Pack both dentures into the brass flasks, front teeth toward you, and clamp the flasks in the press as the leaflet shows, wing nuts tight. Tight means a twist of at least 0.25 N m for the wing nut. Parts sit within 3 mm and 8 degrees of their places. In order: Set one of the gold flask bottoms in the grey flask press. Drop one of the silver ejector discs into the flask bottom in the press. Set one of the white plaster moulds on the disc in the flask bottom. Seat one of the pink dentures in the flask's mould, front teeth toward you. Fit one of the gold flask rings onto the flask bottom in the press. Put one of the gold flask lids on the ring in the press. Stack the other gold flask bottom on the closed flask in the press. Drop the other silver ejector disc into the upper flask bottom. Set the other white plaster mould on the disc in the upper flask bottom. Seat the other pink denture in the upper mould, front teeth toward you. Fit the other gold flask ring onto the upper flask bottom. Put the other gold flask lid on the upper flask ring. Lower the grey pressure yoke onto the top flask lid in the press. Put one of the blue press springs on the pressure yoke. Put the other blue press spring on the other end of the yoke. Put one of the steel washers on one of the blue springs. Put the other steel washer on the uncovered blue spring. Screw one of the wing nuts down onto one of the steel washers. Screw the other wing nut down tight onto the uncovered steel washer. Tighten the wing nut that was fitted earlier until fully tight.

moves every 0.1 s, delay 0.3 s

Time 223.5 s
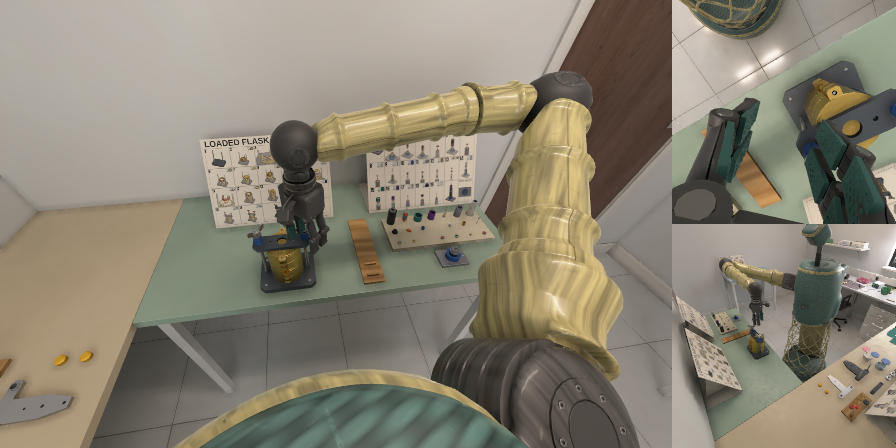C544 R486616360501600501421500561057e602550380 E467544

R517500532e521510492
R524501529
R527501520
R527501510
R523499497
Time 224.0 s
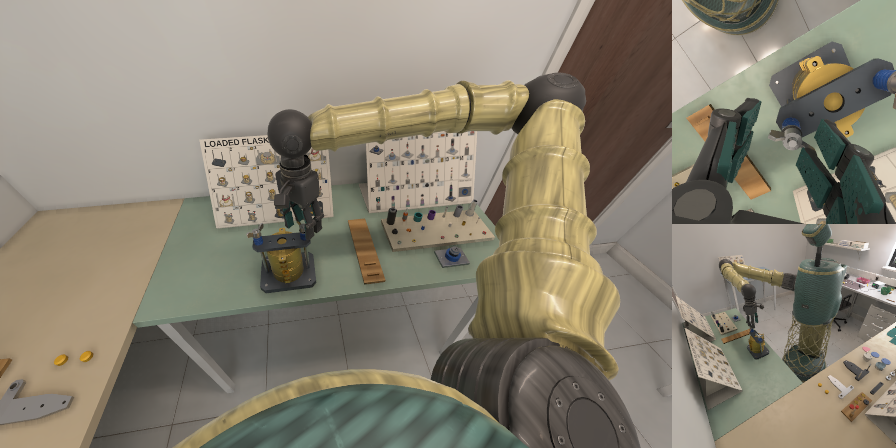C544 R485616373501600500421500561055e604552380 E467544

R517499486
R506499475
R496500468
R485500467
R477500469e473490514
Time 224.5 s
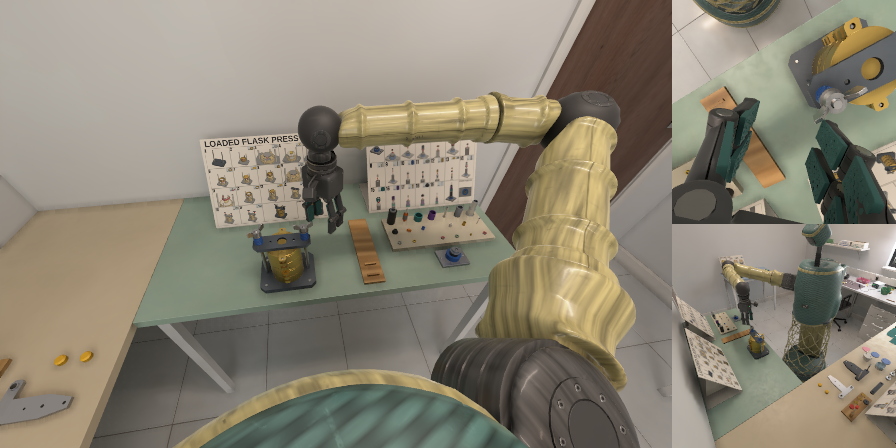C544 R497617375500600501421499561058e617557373 E467544

R472502477
R472501487
R484500494
R494498499500499500489
R498493507
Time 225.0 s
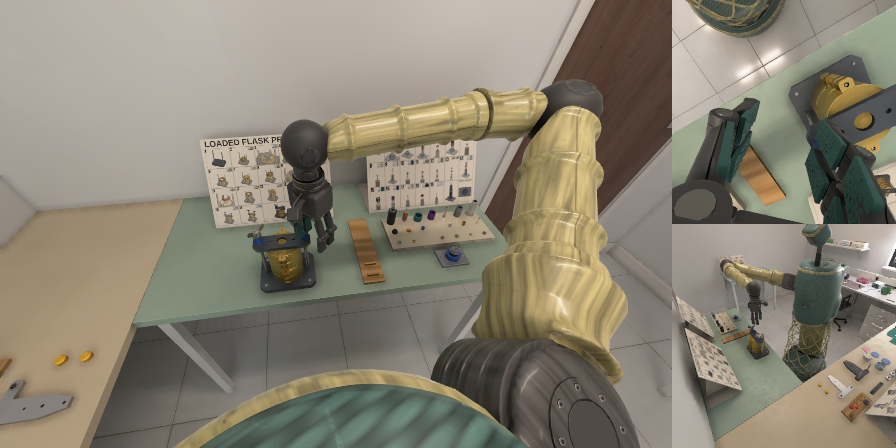C544 R489617361500600501421499561057e607552378 E467544

R497490516500500500482
R494492531
R493497541
R495500530
R499500511
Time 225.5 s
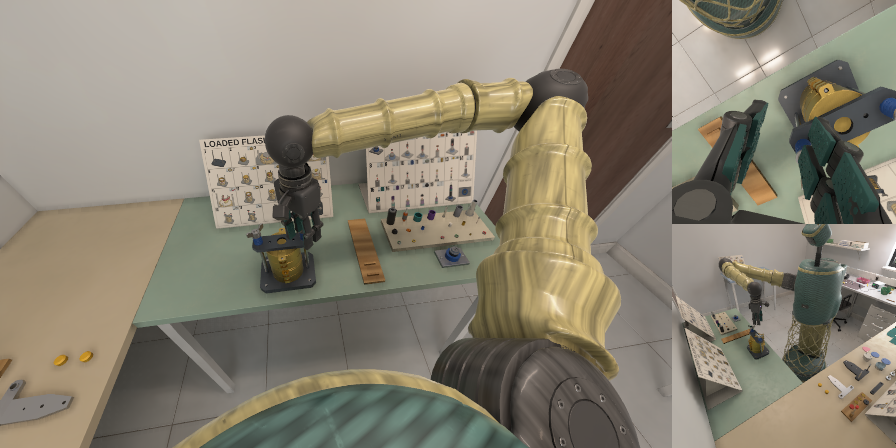C544 R484614364501600501420500561036e602549380 E467544

hold
hold
R499506500500495500496
R499513500500491500500e500511503
R500516500500493500500e500512503
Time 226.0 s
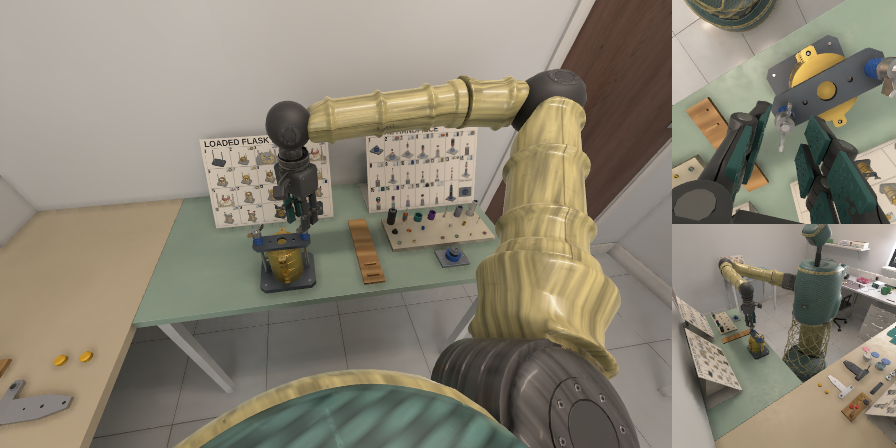C544 R483614374501600501420500561036e602549380 E467544

R500515500e500505501
R500509499e501501500
hold
hold
R499499499500500500468
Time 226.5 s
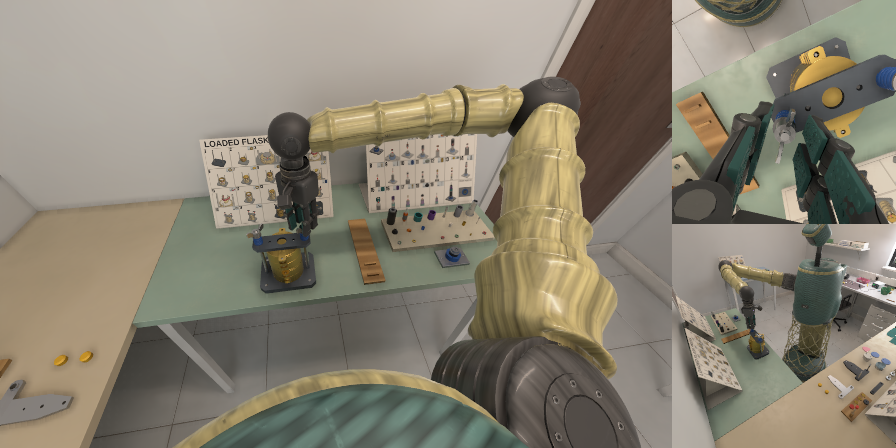C544 R483620374501600501415500553032e601553381 E467544

hold
hold
hold
R500500499500503500500
R500500499500520500500
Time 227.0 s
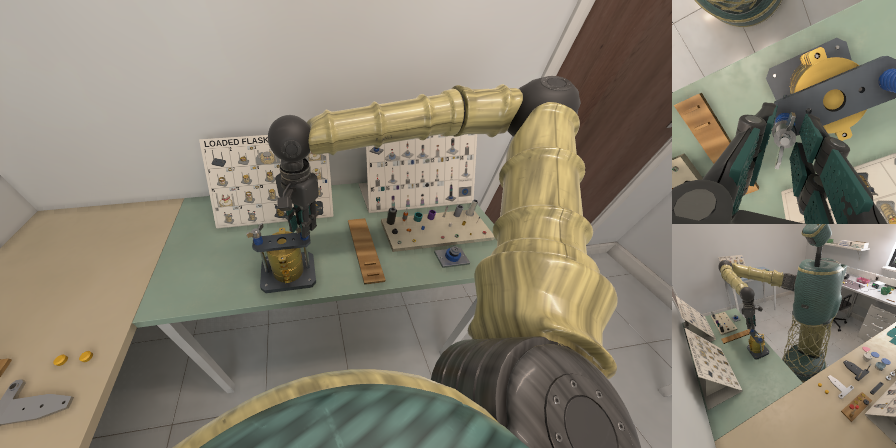C544 R483620374501600501415500553017e601553381 E467544

R500500499500539500500
R500500499500549500500e501499500
R501500499501550501500
R501500499501550501500
R501500499500550500500
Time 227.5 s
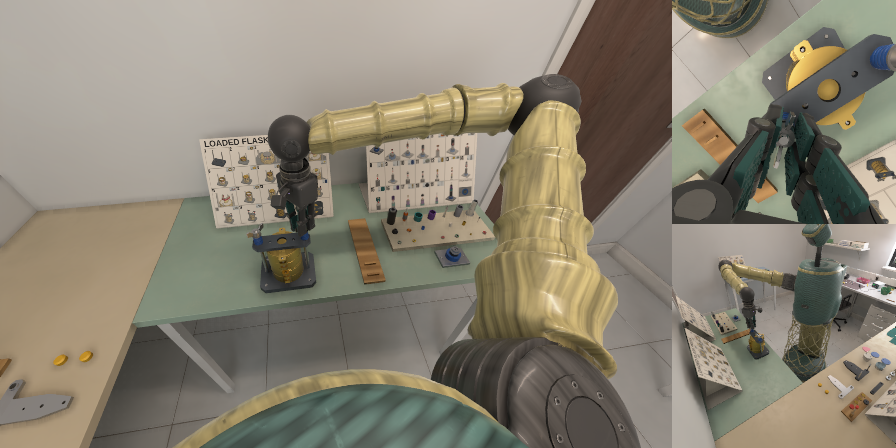C544 R483620374501600501434500575015e601551381 E467544

R500500499500550500500
R500500499500550500500e499496499
R500500499501551500500
R500500499501551500500e500498500
R500500499501550500500
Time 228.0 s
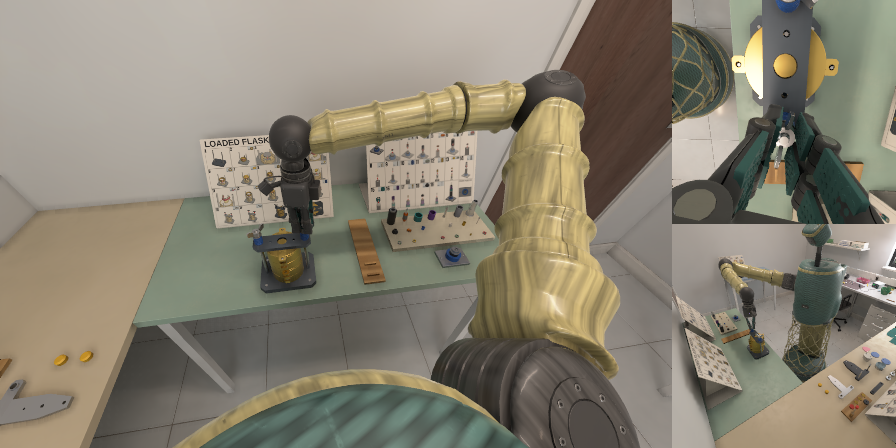C544 R483620374500600501521499598015e602550380 E467544

R500499499500550500500
R500499499500551500500
R500499499501551500500e499497499
R500499499501551500500
R500499499500551500500
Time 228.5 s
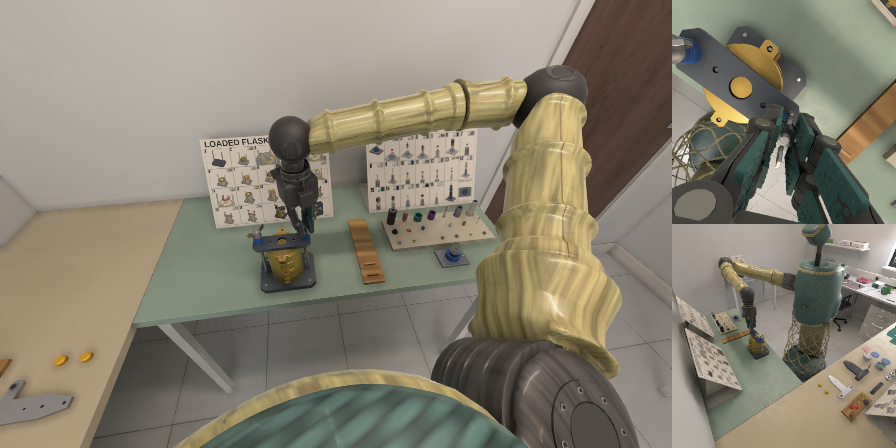C544 R483621374500600501591499542015e601548380 E467544

R501499499500552500500
R501499499501549500500e499496499
R501499499500531500500
R500499499500513499500
hold
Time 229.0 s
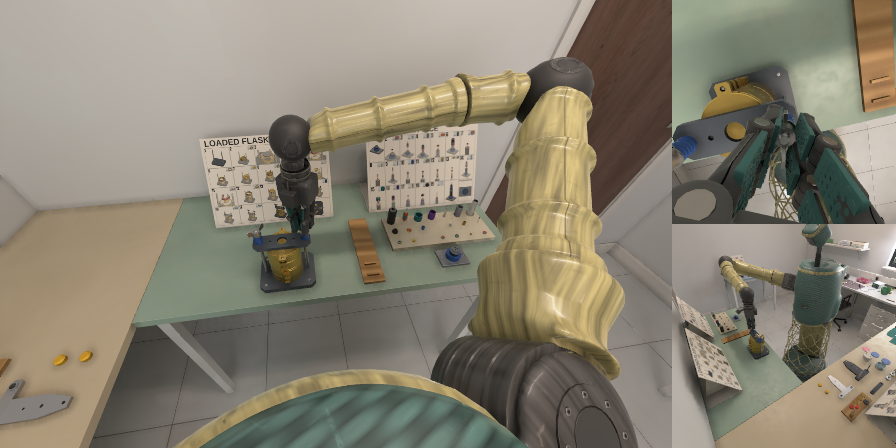C544 R483620374500600501583500445015e601544379 E467544

hold
R501499499501524500500
R501499499501543500500
R500499499500534499500
R500499499500515499500
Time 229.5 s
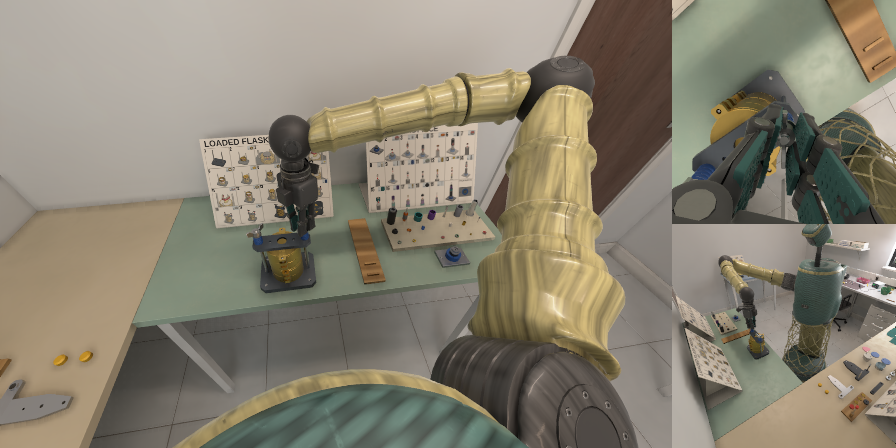C544 R483620374500600501570500429015e601544379 E467544

hold
hold
R501499499501506500528
hold
hold
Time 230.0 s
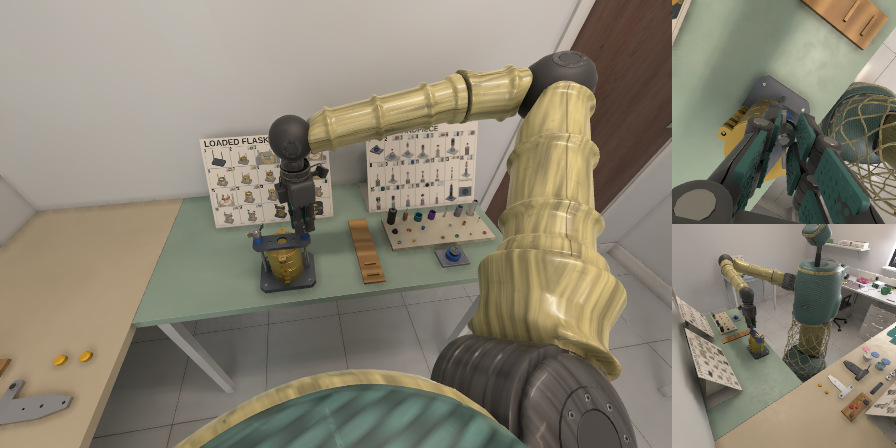C544 R483620374500600501543500410016e600542379 E467544

hold
R498500500
hold
hold
hold
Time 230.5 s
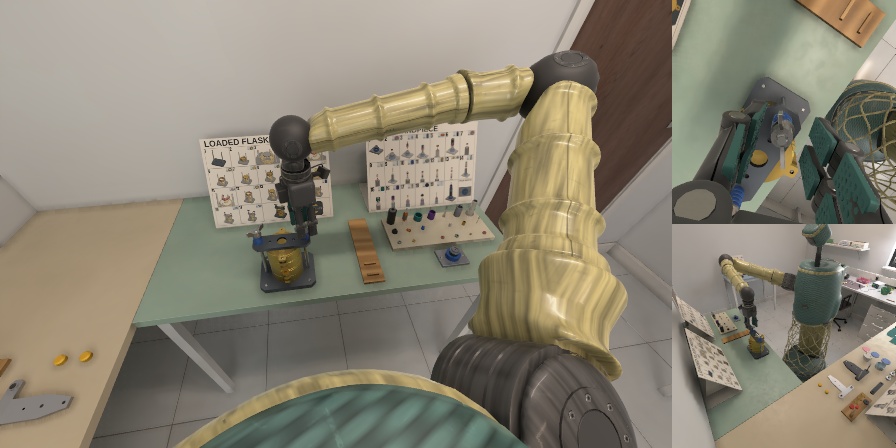C544 R483620374500600501538501408044e600542379 E467544

R500491499e501499499
R499481499500499500491e502497498
R495471499499495500500e498491498
R489467498499490499500e491486500
R476469497500484500500e477484504
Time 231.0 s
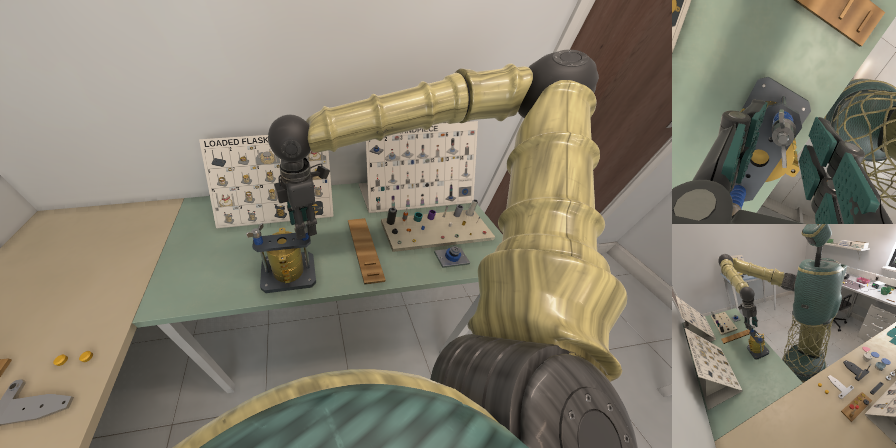C544 R483619374500600501538501407044e601542378 E467544

R464476495500480500500
R455489494499478500500
R453502493499478500500
R458516494500484500500
R466523495500491500500e462506512
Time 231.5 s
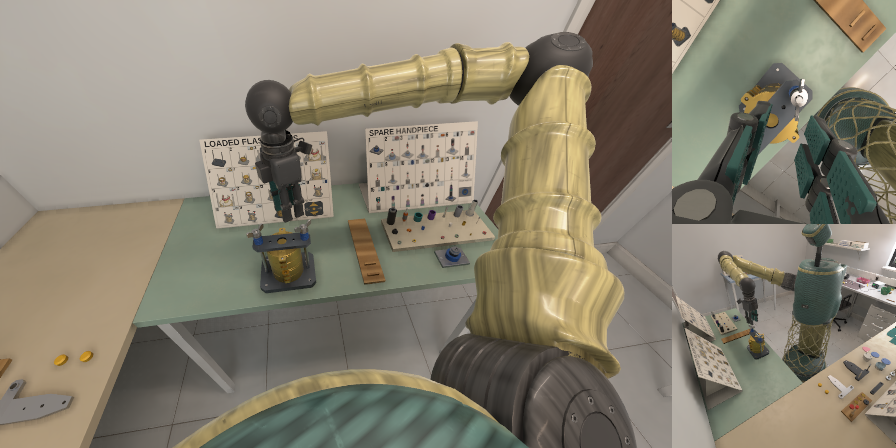C544 R471603373500600501561500421035e587533381 E467544

R479524496e476509509
R490519498500499501500
R497510499
R500504499
hold
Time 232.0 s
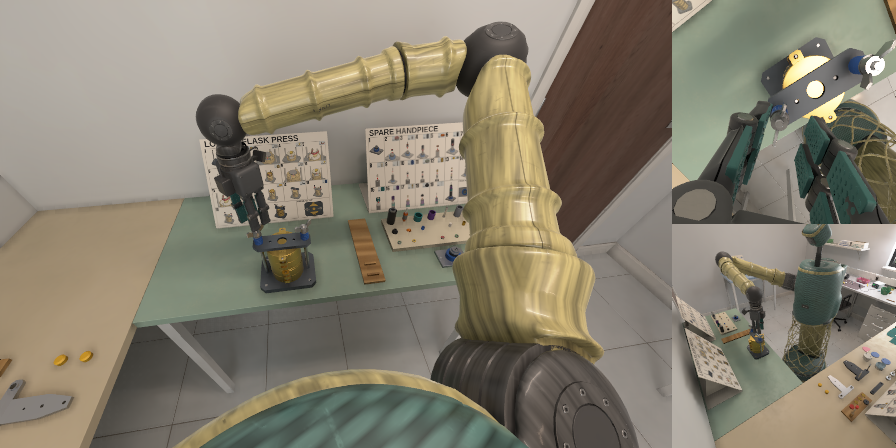C544 R454611370501600500576499435035e570534386 E467544

hold
hold
hold
R500500500500478500500
R500500500500457500500
R500500500500448500500e502512504
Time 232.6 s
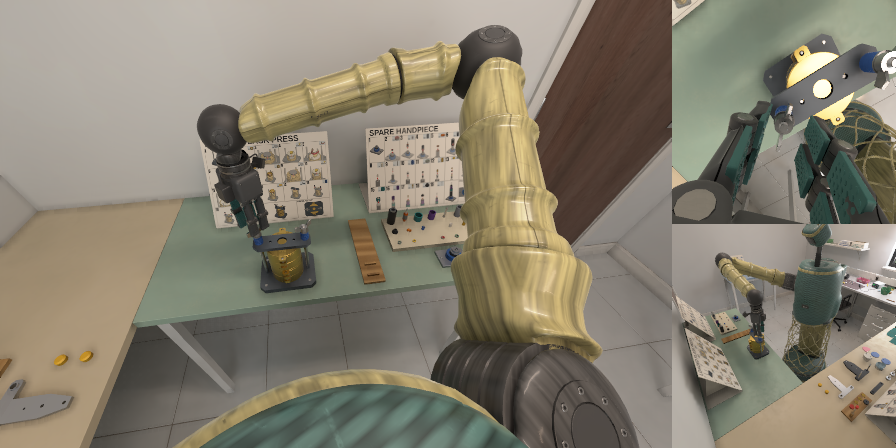C544 R453614370500600500576500435035e569535386 E467544

R500499500499447500500
R500500499499447500500
R499499499500447500500e500510503
R499500499500448500500
R500500500499448500500
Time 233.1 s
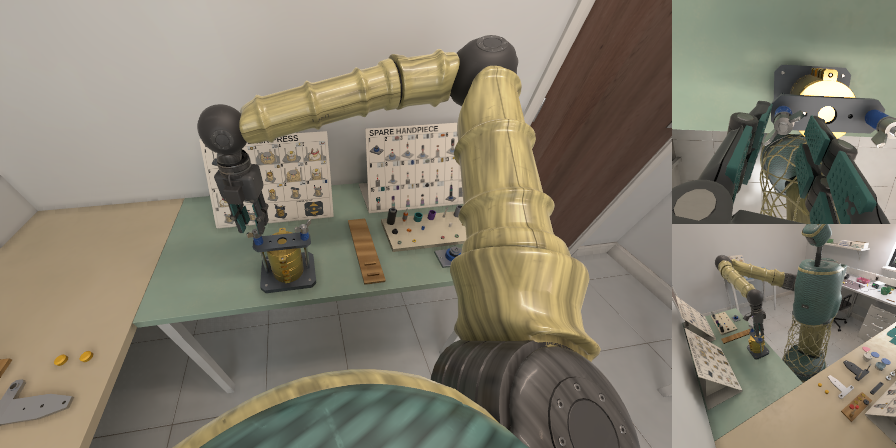C544 R453614370500600500600500509035e570540388 E467544

R500500500499447500500e502511503
R500500500500447500500
R500500500500448500500
R499499500499448500500e501510503
R500500499499447500500
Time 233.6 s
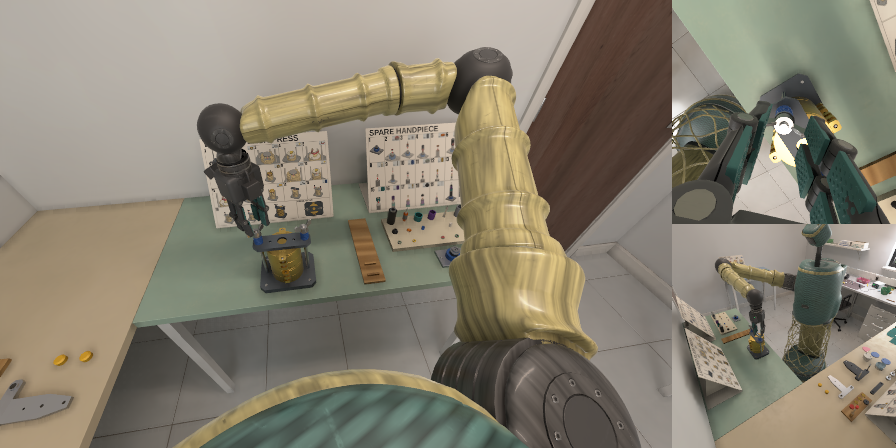C544 R453613370500600500547500588035e570545389 E467544

R500501500500447500500
R500500499500448500500e500509502
R499501499499451500497
R499507500499469500500
R500513500500489500500
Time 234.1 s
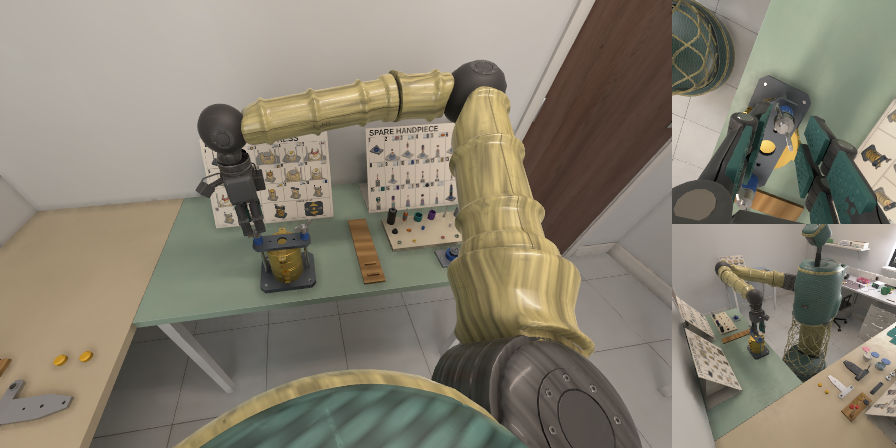C544 R453614370500600500462500592035e571548390 E467544

R500516499
R500513499
R500507499500500500500
R500502500
hold
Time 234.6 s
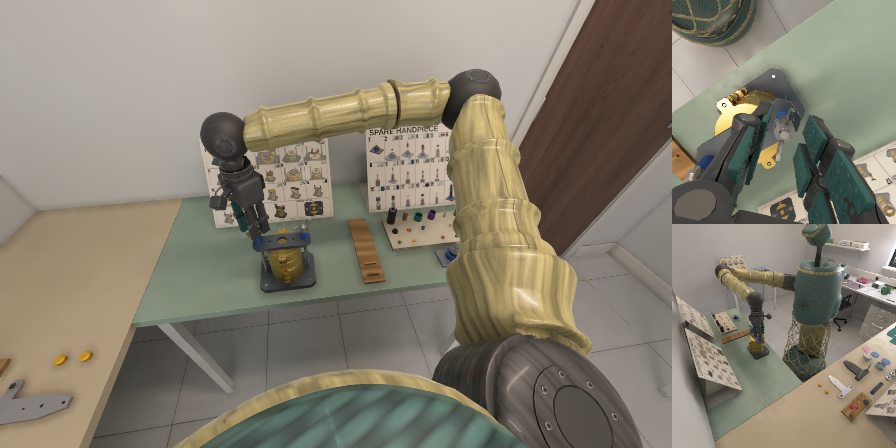C544 R453619370501600500424500565032e570553391 E467544

R499500500500500500467
hold
hold
R500499499
R500499499500504500500
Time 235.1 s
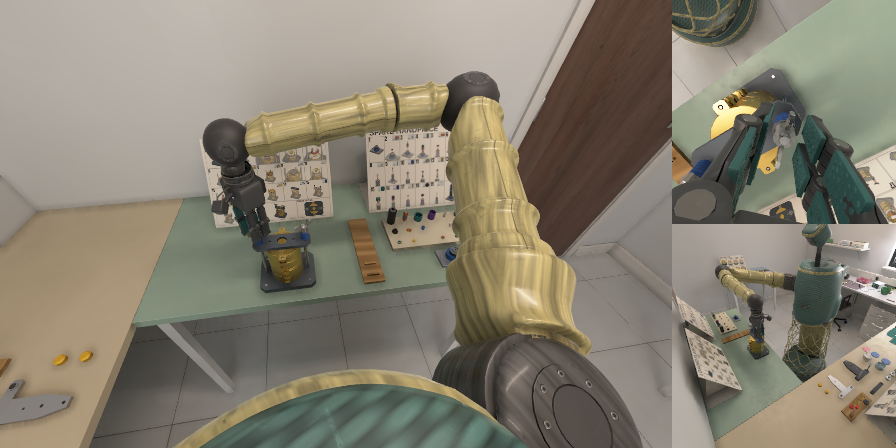C544 R453620370501600500424500565015e570553391 E467544

R500499499500520500500e500500500
R500499499501538500500
R500499499501548500500
R500499500500550500500e501495499
R500499500500550500500
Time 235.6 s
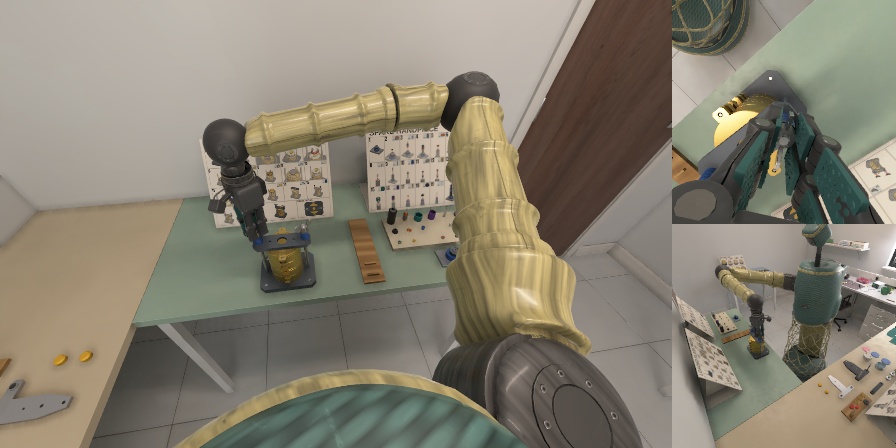C544 R453620370500600500438500578015e570553391 E467544

R500499500500550500500
R500499499501550499500e499494499
R500499499501550499500
R500499500501550500500
R500499500501550500500
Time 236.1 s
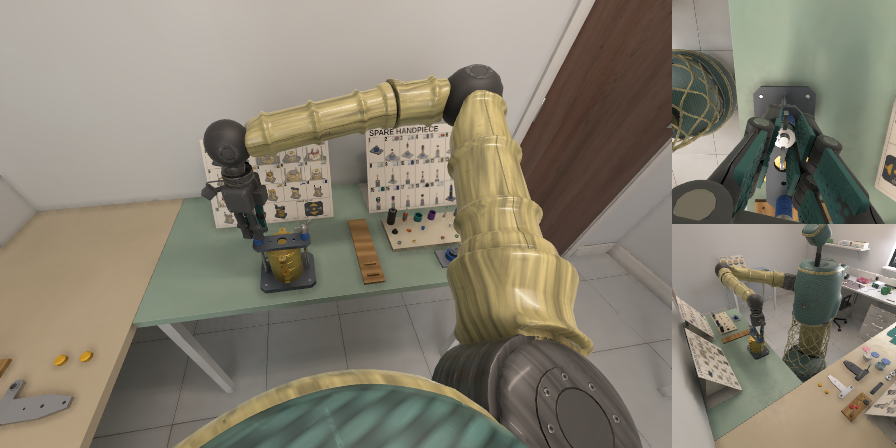C544 R453621370500600500523500597016e570550391 E467544

R500499500501551499500e499494499
R500499500501548499500
R500499500501531499500
hold
R500499500500505500500
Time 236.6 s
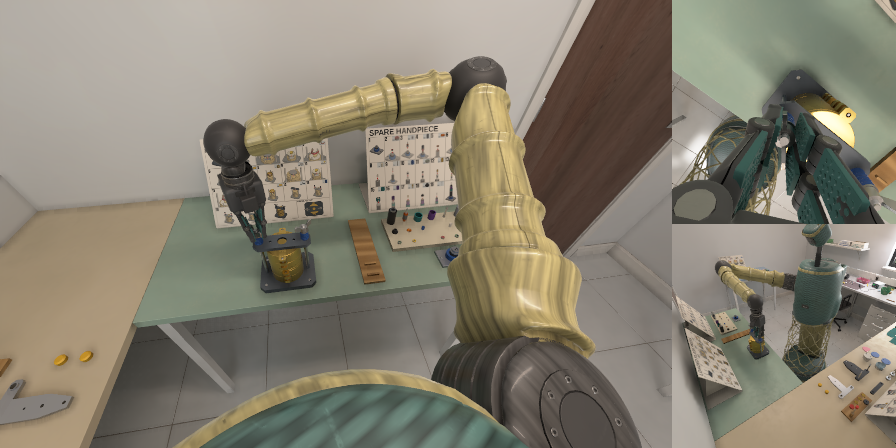C544 R453620370500600500590500543015e570547390 E467544

hold
hold
R500499500501525499500
R500499500501544499500
R500499500501535499500
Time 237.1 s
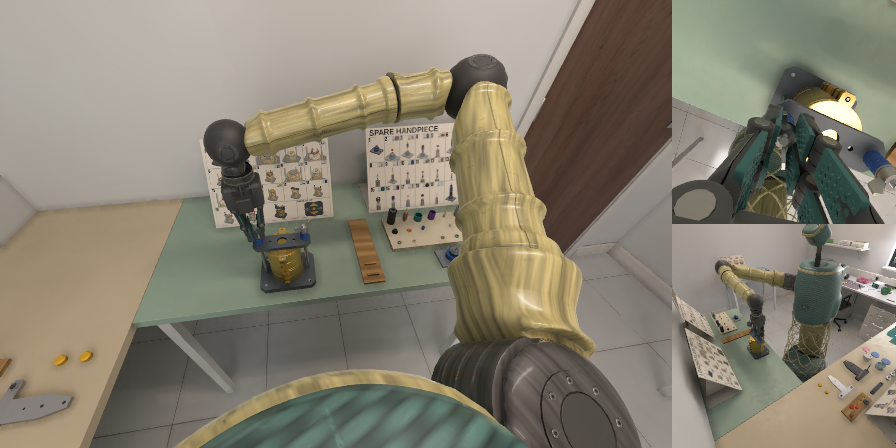C544 R453621370500600500596500527015e570546390 E467544

hold
hold
R500499500500504500500
hold
R500499500500506499500
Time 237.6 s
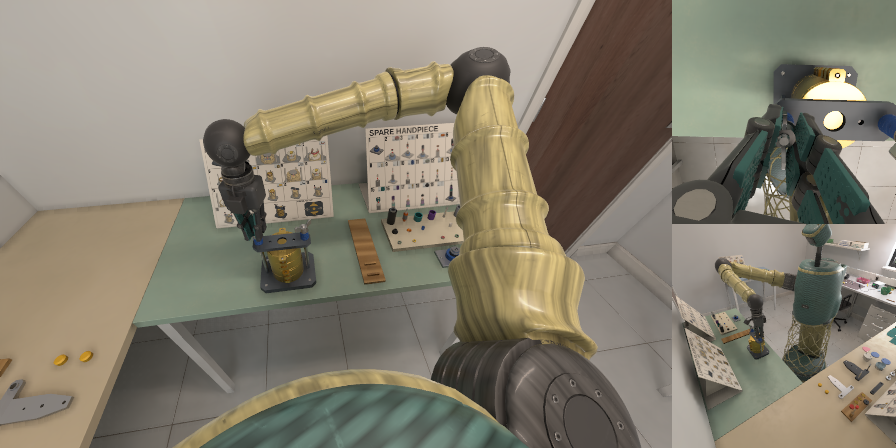C544 R453621370500600500599500487015e569543389 E467544

R500499500501523499500e499498500
R500499500501542499500
R500499500501538500500
R500499500500521500500
hold
hold
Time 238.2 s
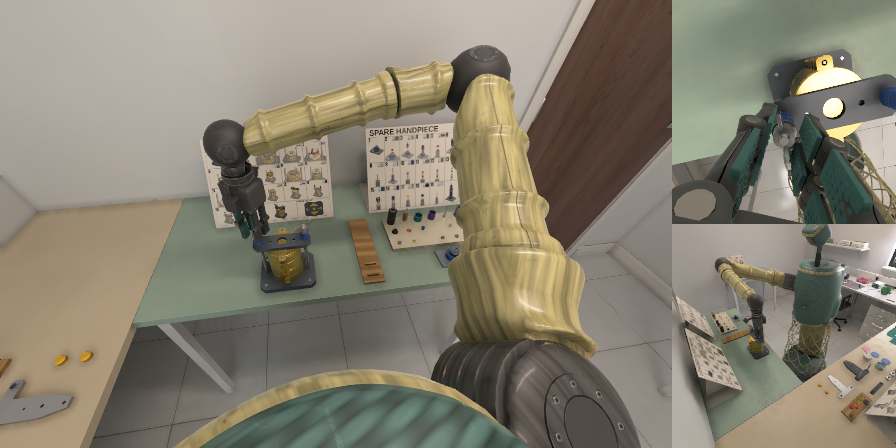C544 R453621370500600500588500453029e569542389 E467544

R500499500500505499513
hold
R500499499500505500500
R500500499
hold
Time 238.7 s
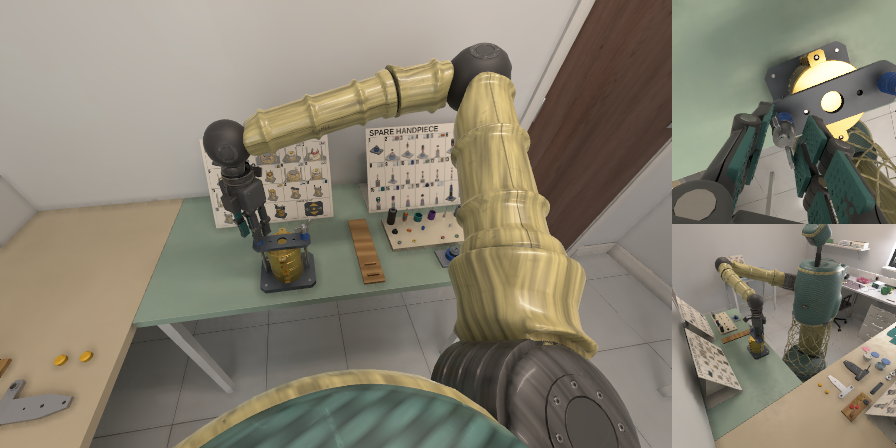C544 R453620370501600500586500449039e569541389 E467544

hold
R499491499
R499481499500500500540
R501469499500500500540e503489495
R503460499500500500540e508487494
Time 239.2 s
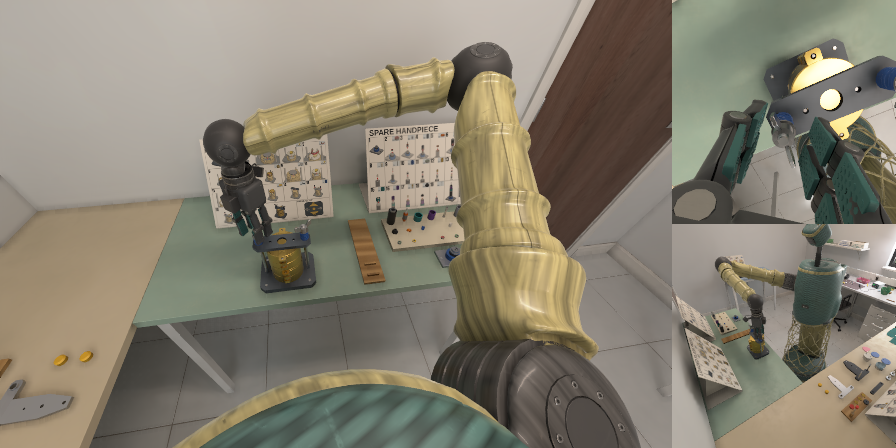C544 R453620370500600500584500446044e569541388 E467544

R511456498500500500523e515486492
R519458496e522487490
R526465495e528491489
R529471494e529494489
R524479495e524498492
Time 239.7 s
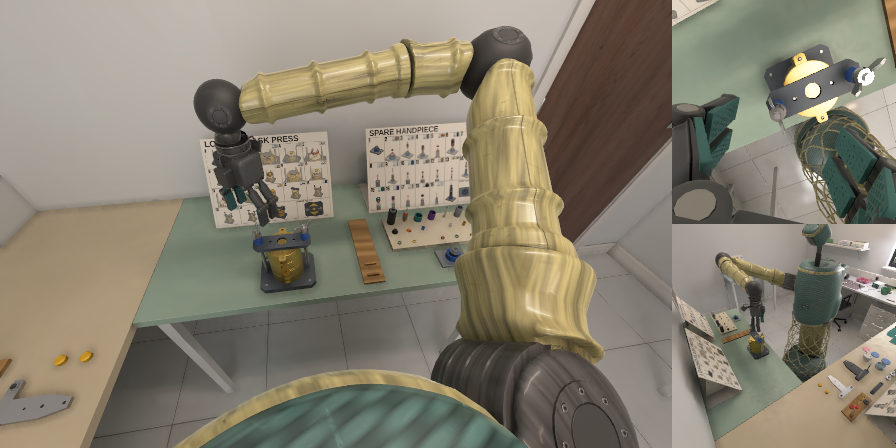C544 R458599369500600500584500446090e576534384 E467544

R517487496
R509494499
hold
hold
hold
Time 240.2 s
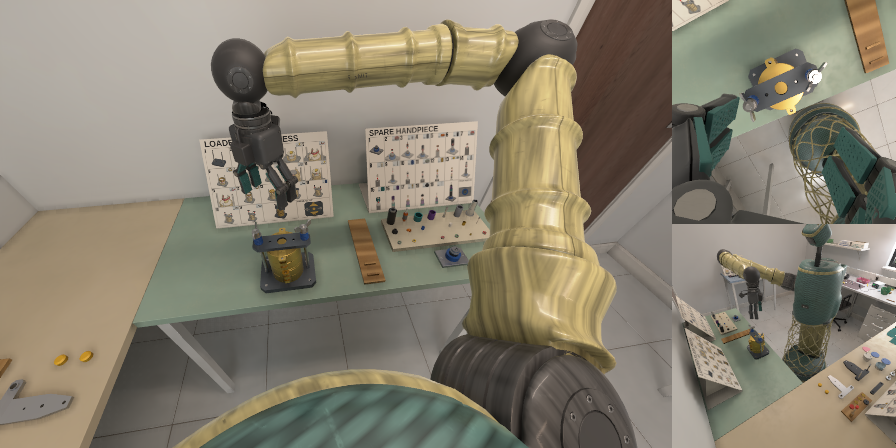C544 R469589367500600500584500446090e588532380 E467544

hold
hold
hold
R499500499
hold
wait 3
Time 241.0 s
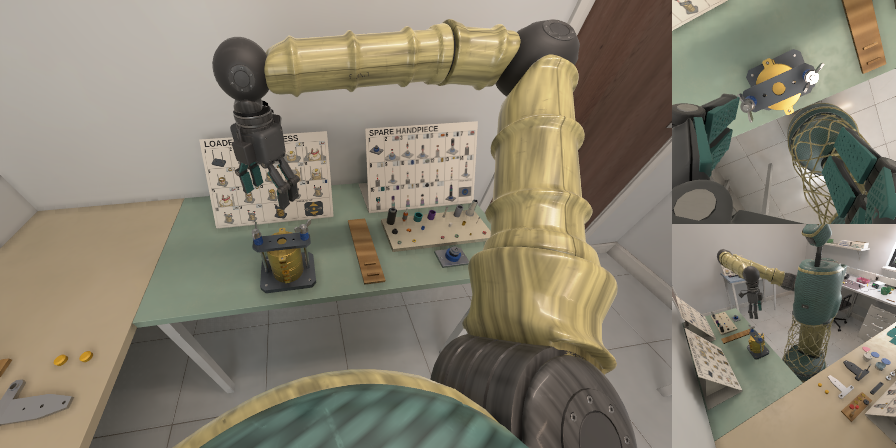C544 R469589367500600500584500446090e587532380 E467544

hold
hold
hold
hold
hold
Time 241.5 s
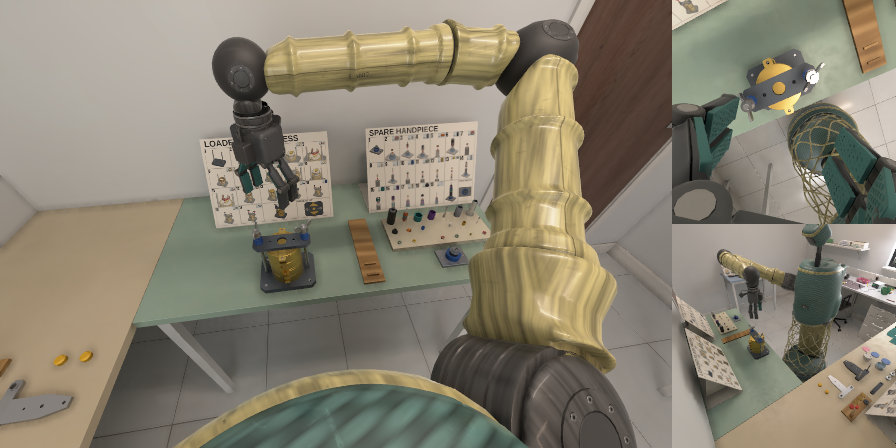C544 R469589367500600500584500446090e587532380 E467544

hold
hold
hold
hold
hold
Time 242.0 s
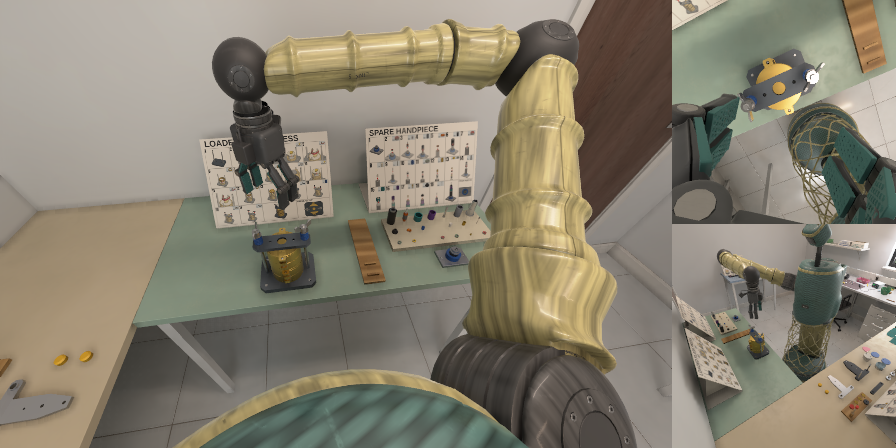C544 R469589367500600500584500446090e587532380 E467544

done
